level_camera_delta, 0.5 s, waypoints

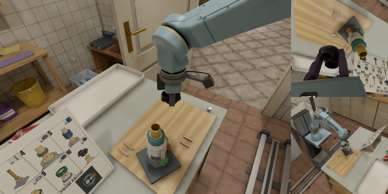R 52 334 334, 0 100 -1, -5 -1 -100, 41. Camera 603, -6 68 73, 100 9 0

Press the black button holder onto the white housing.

R471492445500458502490
